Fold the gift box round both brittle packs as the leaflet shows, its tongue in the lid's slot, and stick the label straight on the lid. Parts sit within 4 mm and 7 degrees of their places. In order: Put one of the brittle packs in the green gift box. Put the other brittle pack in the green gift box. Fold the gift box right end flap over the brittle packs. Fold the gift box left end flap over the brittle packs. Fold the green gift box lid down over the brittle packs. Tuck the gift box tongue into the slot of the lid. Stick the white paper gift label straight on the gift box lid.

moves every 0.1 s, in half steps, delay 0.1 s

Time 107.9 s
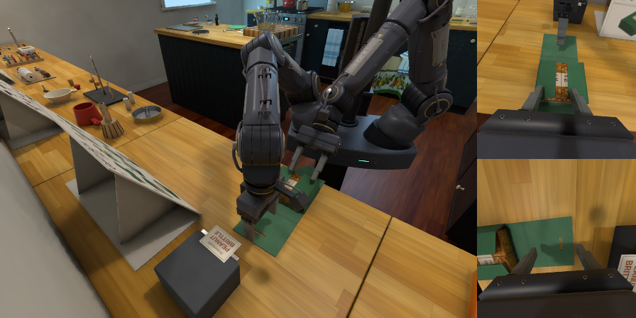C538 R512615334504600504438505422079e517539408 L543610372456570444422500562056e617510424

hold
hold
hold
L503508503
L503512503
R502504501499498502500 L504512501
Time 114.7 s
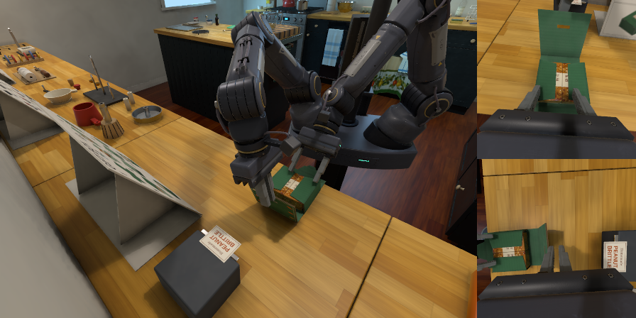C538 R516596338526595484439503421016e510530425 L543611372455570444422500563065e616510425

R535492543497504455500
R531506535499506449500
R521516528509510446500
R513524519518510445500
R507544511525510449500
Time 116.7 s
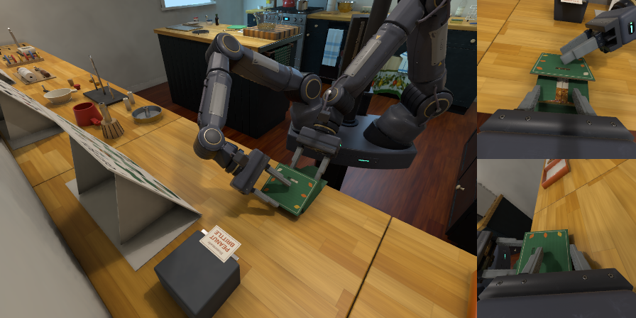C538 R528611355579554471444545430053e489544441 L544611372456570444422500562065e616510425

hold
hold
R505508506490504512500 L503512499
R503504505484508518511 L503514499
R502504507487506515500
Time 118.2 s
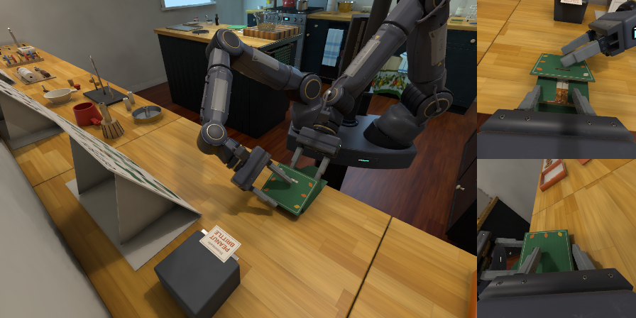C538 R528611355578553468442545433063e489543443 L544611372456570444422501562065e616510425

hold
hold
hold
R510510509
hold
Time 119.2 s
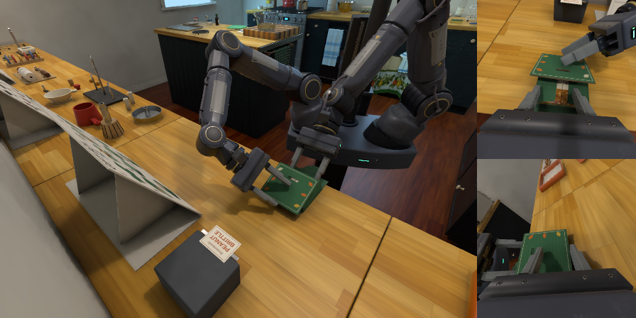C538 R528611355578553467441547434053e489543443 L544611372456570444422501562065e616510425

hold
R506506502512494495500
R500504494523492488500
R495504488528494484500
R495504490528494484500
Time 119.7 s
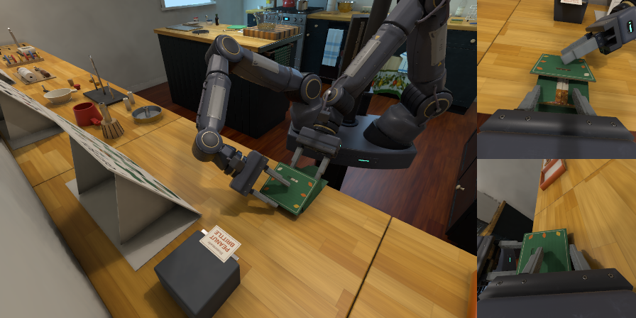C538 R527612355583551476447557438052e489546439 L544611372456570444422501562065e616510425

R501502498520496490500
R508496507
R513492512495500503500
R513488512487502508500
R512488510481502513500
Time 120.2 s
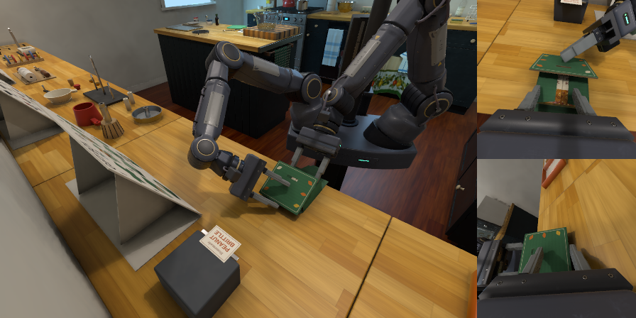C538 R528612355586548481451565442052e489549435 L544611372456570444422501562065e616510425

R512492510477502514500
R510498509474502515500e497480541
R506502508476502516500 Le491506501
R503502505484502512500
hold
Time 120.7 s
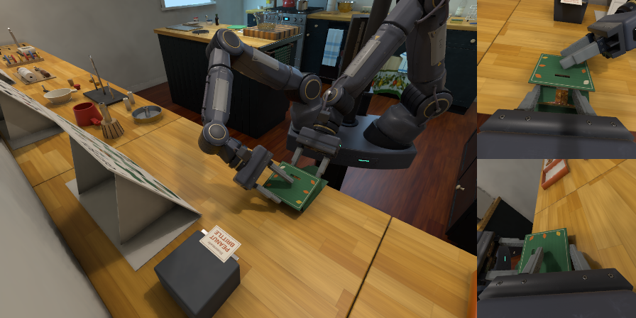C538 R529611357578554469442545432052e489543444 L544611372456570444422501562065e616510425

hold
R504502501497498503500 L504508501
R505502504494498506500 L507502504
L513496512
L521490526503502499500
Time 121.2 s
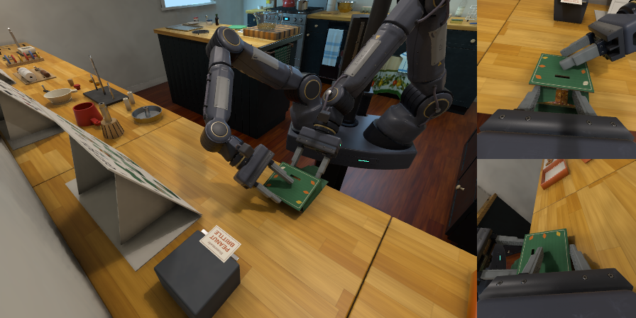C538 R530611357576555467441540430052e490541445 L544611372456570444422500562065e616510425

R503504503499500502500 L523488534505506497500
L519492538508510494500
L518506535514508490500
L521524528517504485500
L514540515520502483500
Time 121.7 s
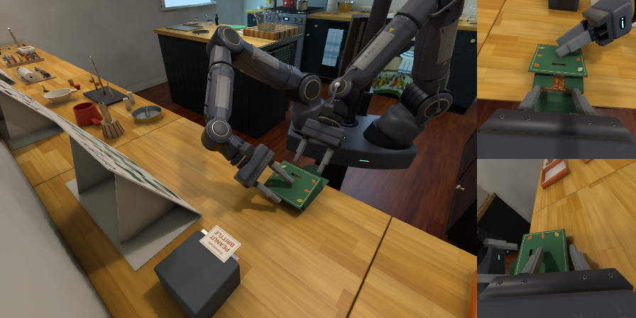C538 R530611357576555466440540430052e490541446 L549610381457577452425500567065e623506424

L503548503517500485500
L499546497514500488500
R501502503501500498500 L501536498509500492500
R501498503511502491500 L503518499
R499496502517504485500 L502514501
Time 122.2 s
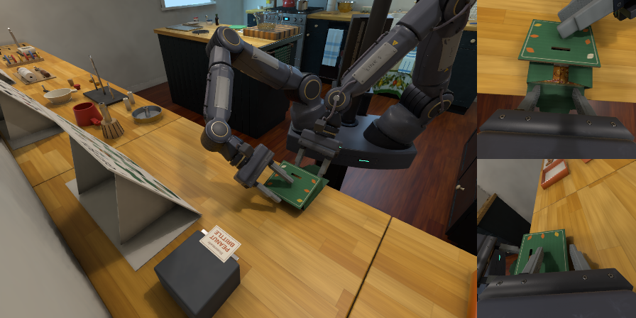C538 R530611358577554467441542431052e490541446 L549619381466586462426500567065e621510412

R504496508509504492500
R508498513492502504500 L502514501503500499500
R514500517482502511500
R517500518481502513500
R517500518482500511500
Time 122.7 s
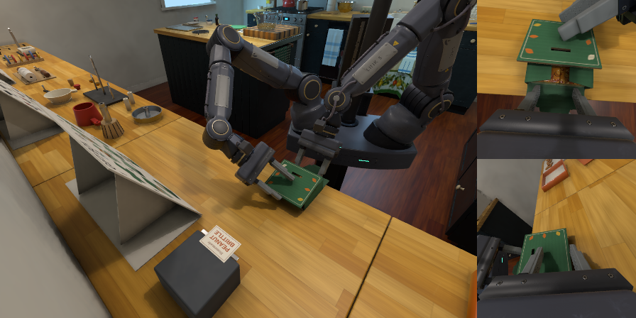C538 R531610360576553463439541432053e489541448 L549620381466586463426500567065e621510411

R516502516482500511500
R513502512474500517500
R510498509467500523500
R506502506477500518500
R506506506491498508500
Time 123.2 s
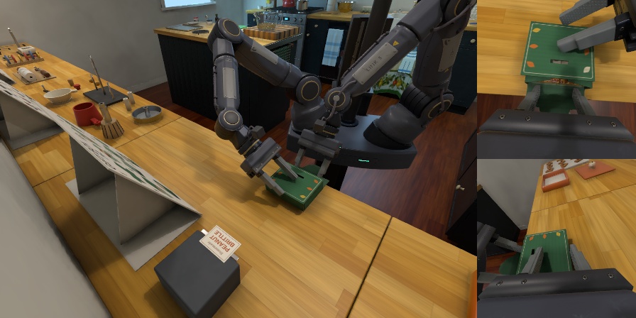C538 R533610362568554450434515427053e490538457 L549620381466586463426500567065e621511411

R506508506
hold
hold
R502504501523498488500 L502516501
R500500500541498475500
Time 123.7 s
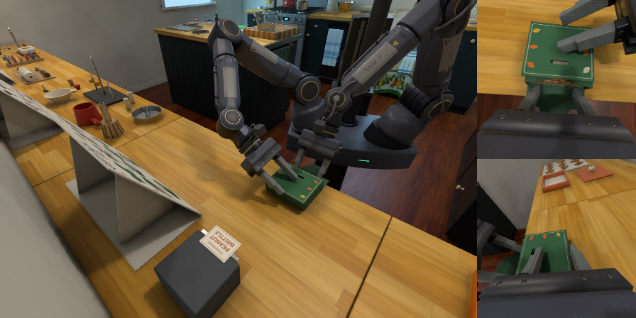C538 R533610362568553449434515426053e489538459 L549620381466586463426500567065e621511411

R504498501529500480500 L502518501
R506500506
R511502512497500501500
R512504514491498508500
R511504512478500516500
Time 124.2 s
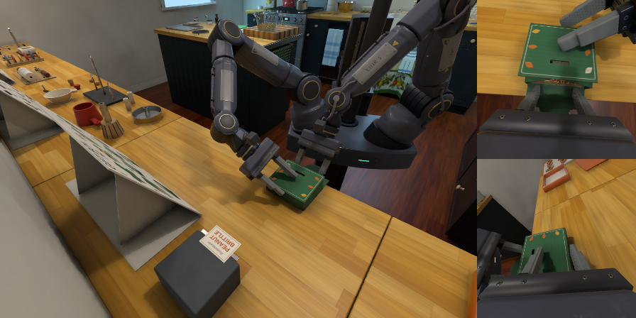C538 R533610363573553457436532430053e490538454 L549620381466586462426500567065e621511411

R508504509469500524500
R505504506477500518500
hold
R501508503
hold
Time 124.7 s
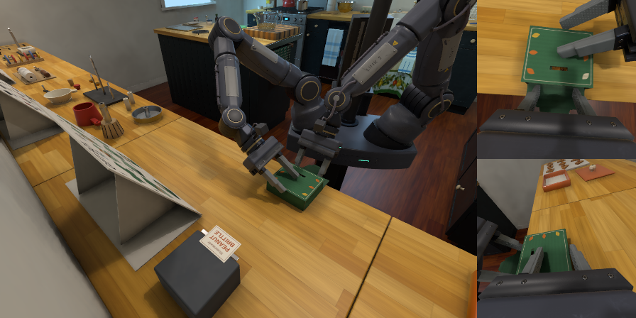C538 R534610364567553448433513427053e490537460 L549620381466586462426500567065e620511412

hold
L504506501
L506494500500500500470
L524488497491500508500
L542484492484502516500
L543486489485502514500
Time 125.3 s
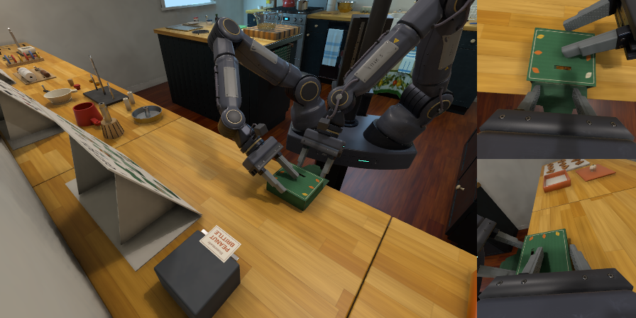C538 R534610364568553449434514427052e490537460 L552618380463583459426500567065e622509414

L538490481489500509500e498492554
L534496473491500508500e509496505
L529498474491500508500e520496469
L524498476494500506500
L513496485496500505500
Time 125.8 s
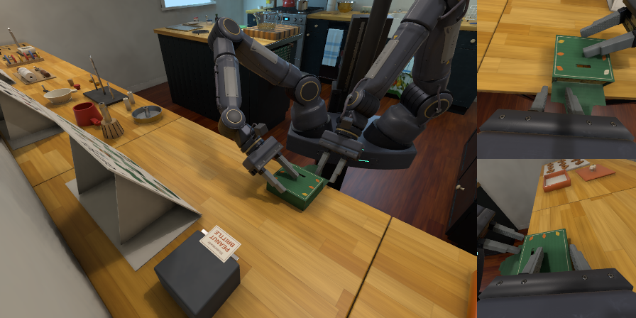C538 R534610364568553449434514427053e490537460 L561617374456576452426500568035e624506423

hold
hold
hold
L498500493498498499500
L496500486
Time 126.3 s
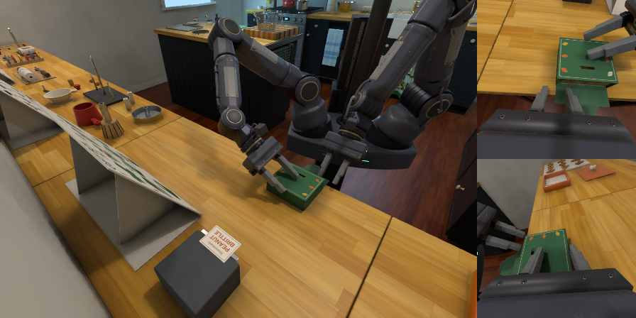C538 R534610364568553449434514427053e490537460 L562616373455575451426500568035e627506418

L496500486
L499500489
L500498494
L499498497
hold
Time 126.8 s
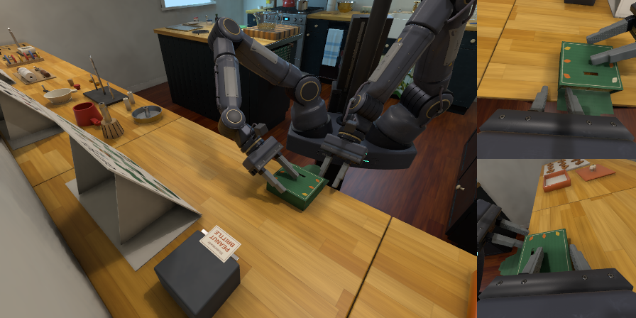C538 R534610364568553449434514427053e490537460 L561616370455574450426500567035e625507418

L502500501
hold
hold
L505498497
L509498492
L511498491
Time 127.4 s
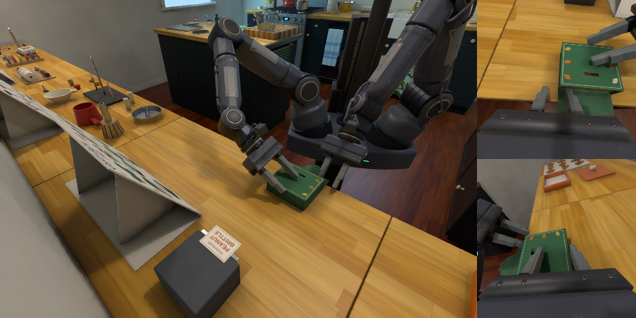C538 R534610364568553449434514427053e490537460 L561616369455574450426500567035e625507417

L511498493
L508498496
L509498497
L508498496
L507498498
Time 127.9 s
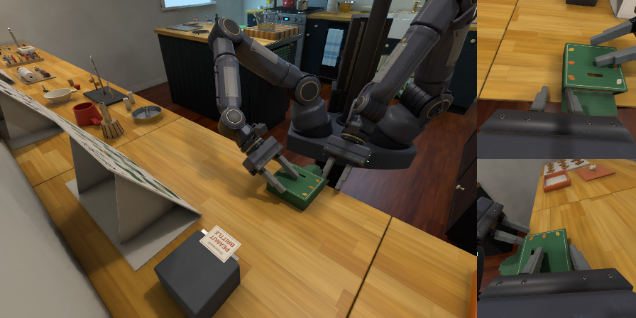C538 R534610364568553449434514427053e490537460 L562616368455574450426500567035e627507415

L507498504
L510500509
L508498515
L505496516
L503498511
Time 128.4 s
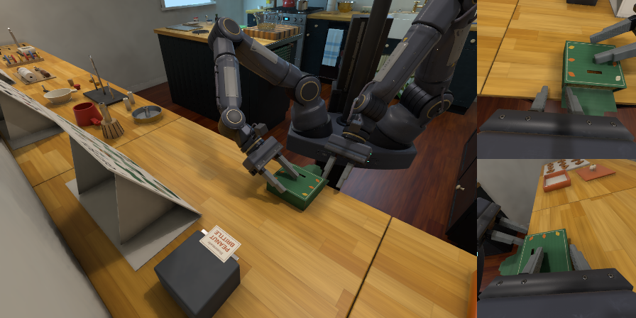C538 R534610364568553449434514427053e490537460 L563616370455574450426500567035e628506416

hold
hold
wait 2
L494498511500500500478e491500514
L484498524e481500526
L467500544e470504541
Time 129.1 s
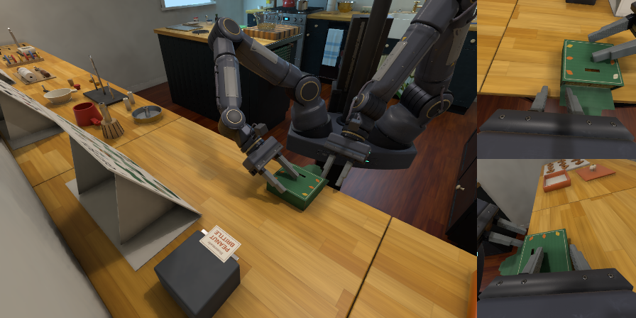C538 R534610364568553449434514427053e490537460 L563616371455574450426500567035e627506418

L452500558499500502500e461508557
L438498564
L431496566
L433496558
L442498549
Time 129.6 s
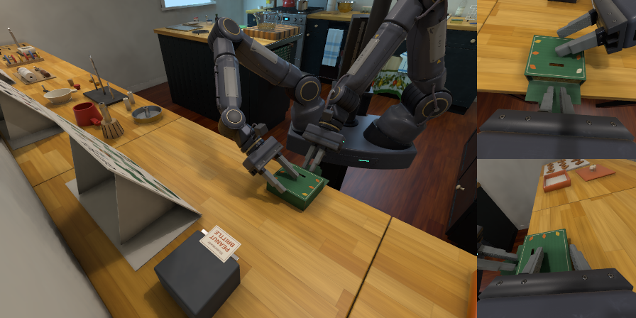C538 R534610364568553449434514427053e490537460 L549616386455574450426500567013e617509432

L458500527
L473500506
L485500493
L492498491
L498498493
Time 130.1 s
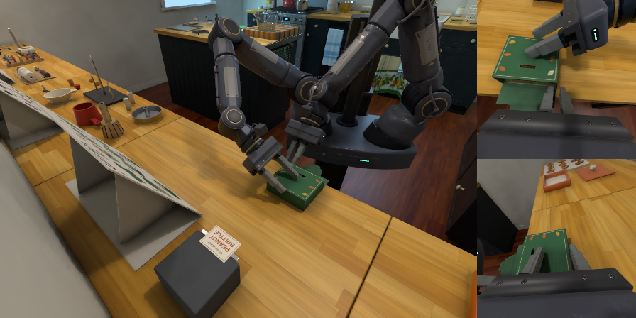C538 R534610364568553449434514427053e490537460 L538616392455574450426500567013e612512433

hold
hold
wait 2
L508498496
L511500493
L511500493
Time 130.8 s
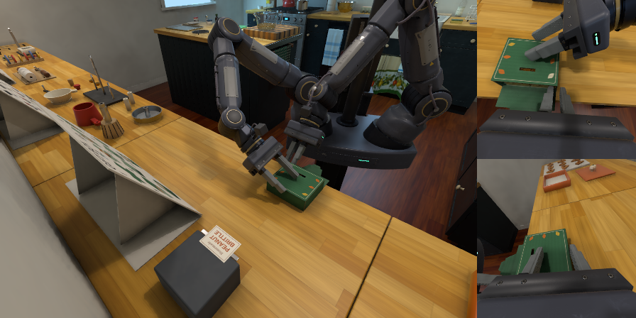C538 R534610364568553449434514427053e490537460 L538616390455574450426500567013e612512432

L510500495
hold
hold
L505498497
hold
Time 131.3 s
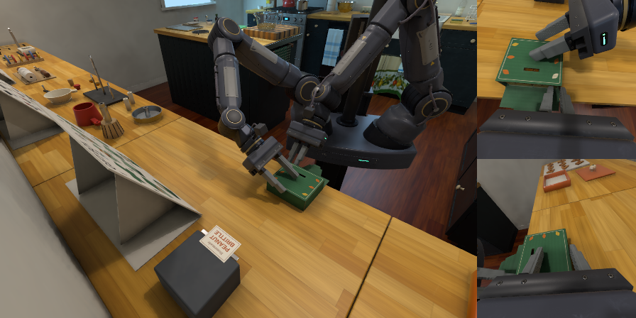C538 R534610364568553449434514427053e490537460 L539616389455574450426500567013e612511432

L499500502
L495500509
L490498512
L491498510
L496500507
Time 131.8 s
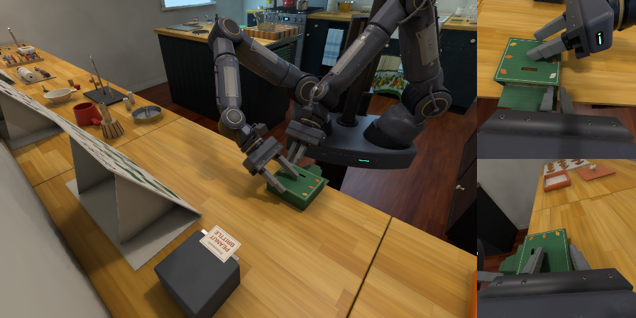C538 R534610364568553449434514427053e490537460 L538616390455574450426500567013e612512432

hold
hold
hold
L507498504
L512498508
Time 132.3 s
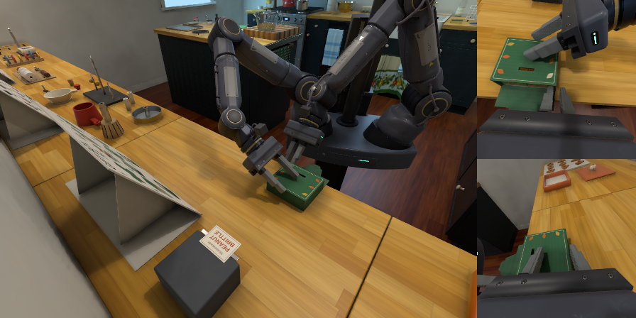C538 R534610364568553449434514427053e490537460 L537616391455574450426500567013e611512433

L518498508
L518500508500500500511
L513500506
hold
hold
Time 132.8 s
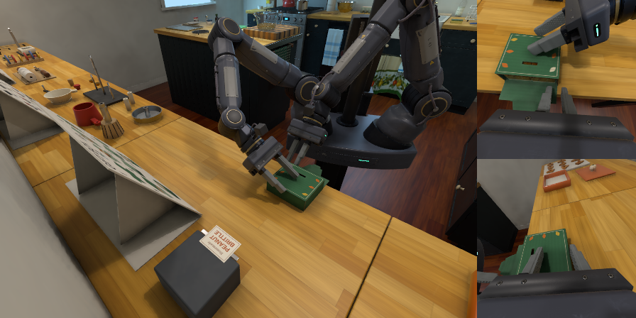C538 R534610364568553449434514427053e490537460 L540616393455574450426500567024e613511434

hold
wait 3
L493500496
L484500491
L486500491
L491498495
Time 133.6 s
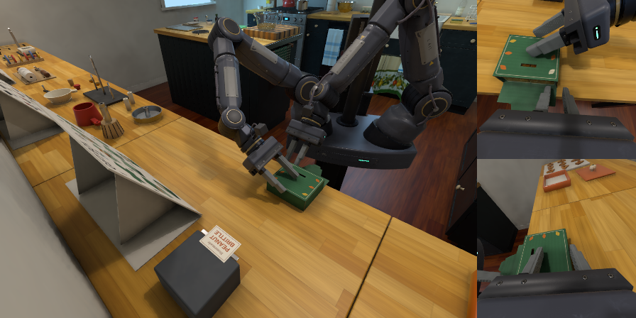C538 R534610364568553449434514427053e490537460 L539616392455574450426500567024e612511433

L494498500
L494498505
L493498508
L493498508
L496498507
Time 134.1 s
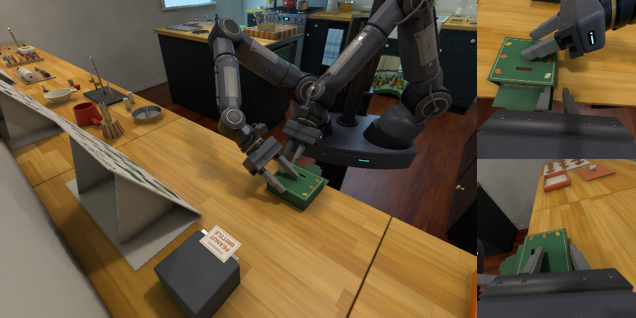C538 R534610364568553449434514427053e490537460 L536616392455574450426500567024e611512432

L496498505
hold
hold
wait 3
L502498501
L506496500
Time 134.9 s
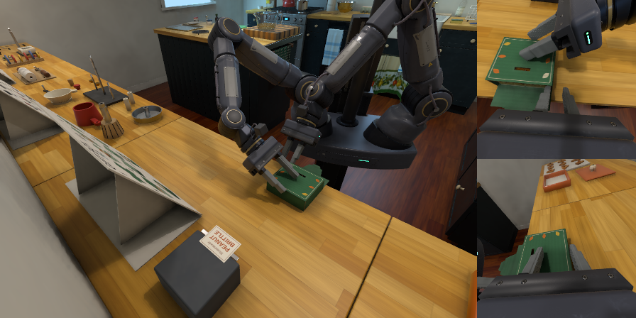C538 R534610364568553449434514427053e490537460 L535616392456574450425501566024e610512432

L515494505
L524492512498504499500
L531492514492520491500
L538494514485538481500
L544498514479554472500
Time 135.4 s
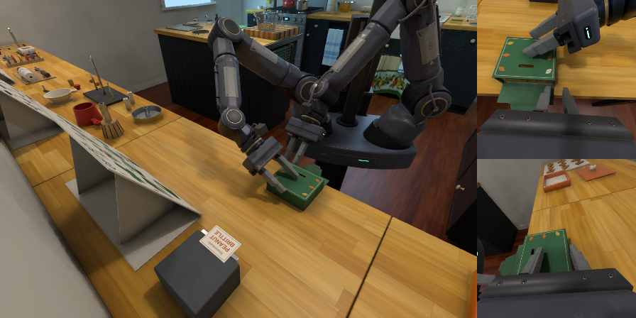C538 R534610364568553449434514427053e490537460 L540615394454574451430504571024e614510434

L548500515474564469500
L552502514473570466500
L555504513473568466500
L556510514473568466500
L558516514473568466500
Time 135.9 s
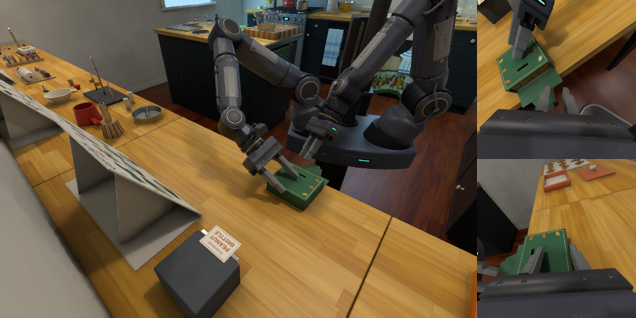C538 R534610364568553449434514427053e490537460 L552615398450578462486536592024e625505430

L556518516473568466500
L554518515473566466500
L544514512479552472500
L534512506485538481500
L520506504493520489500
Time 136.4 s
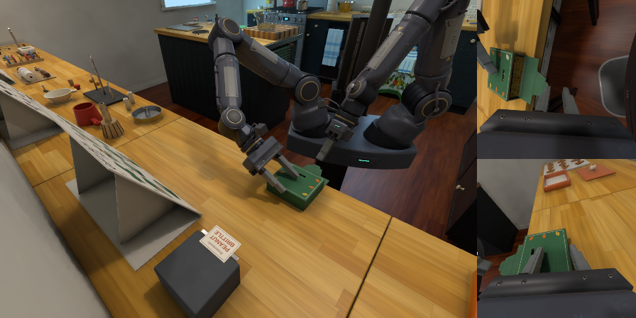C538 R534610364568553449434514427053e490537460 L566619401455585471549550571024e632503430

L508502502
hold
hold
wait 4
L503500499
hold
